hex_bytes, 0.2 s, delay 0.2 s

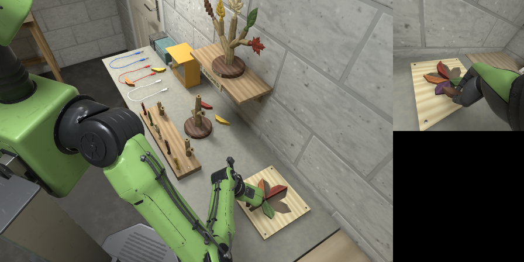R 204 899 423, 6 97 24, 95 2 -31, 3, tips 15 34 125, 15 60 125, 7 44 63, -10 42 56. Base. Camera 986, 0 77 64, 100 0 0

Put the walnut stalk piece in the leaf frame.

8148577F378981298AFFF800800800800800800800800800800800800800800800
